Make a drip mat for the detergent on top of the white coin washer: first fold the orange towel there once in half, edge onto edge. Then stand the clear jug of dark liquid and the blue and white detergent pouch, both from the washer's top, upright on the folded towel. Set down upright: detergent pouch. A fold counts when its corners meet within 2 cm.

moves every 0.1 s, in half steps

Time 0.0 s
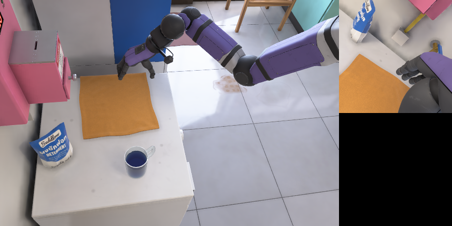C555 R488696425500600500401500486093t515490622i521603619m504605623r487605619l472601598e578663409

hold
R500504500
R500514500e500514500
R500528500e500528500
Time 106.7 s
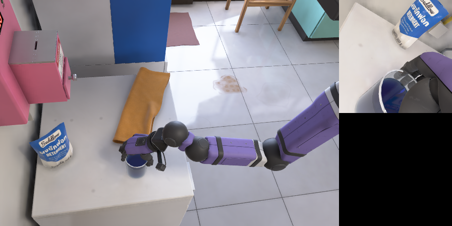C555 R493731359500600500402500521071t515505623i521592622m504590623r487592619l472592603e600695353

Rt503544489i499484502
Rt502541491i499486502
R500492500t502536493i499486502m500492500
R500476502t503544489i499479502m500491499
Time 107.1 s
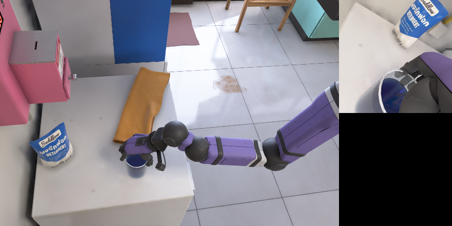C555 R493731359501600500402501521074t515505623i521597621m504590623r487590619l472591604e600695353

R499456506t503545488i499477502m500490499
R495440515t504546488i499480502m500489499
R494444535t503540491i499486502m500490499
R492464561t503534494i499490502m500492500
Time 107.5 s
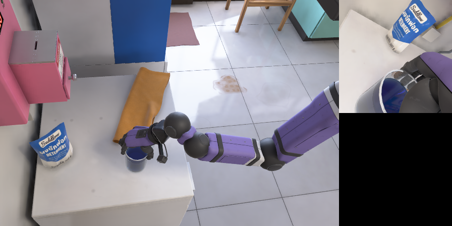C555 R493722361500600500402500521071t515505623i521593622m504590623r487590619l472591604e596694352

R493482576t503531495i499489502m500493500
R496492574t504543490i499480503m501491500
R495496566t504546488i499478502m501489499
R493496568
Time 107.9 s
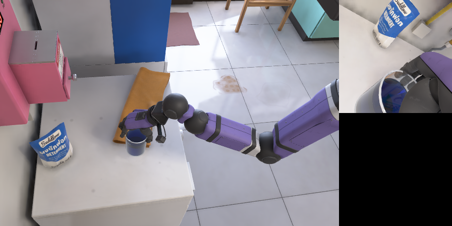C555 R491719377500600500402500521073t515505623i521595621m504590623r487590619l472591604e596694359

R494496570
R494496574t504542490i499486502m500490499
R493496578t503536493i499491502m500491500
R492496584t503531495i499491502m500493500
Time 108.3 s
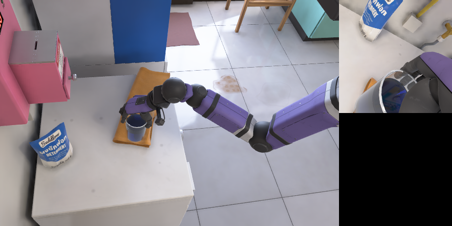C555 R490719392500600500402500521073t515505623i521597621m504590623r487590619l472591604e592692368

R494498586t504539491i499482502m500491499
R493502580t504545488i499478502m500489499
R494516560t504546488
R496528538t503541490i499485502
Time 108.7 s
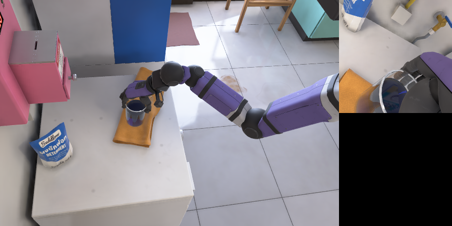C555 R488720408500600500402500521071t515506623i521592622m504591623r487590619l472591604e588688376

R500538514t503536493i500490502m500491500
R499534504t502531495i500491502m500493500
R500528500t502532494
R500520500t503544489i499479503m500490499
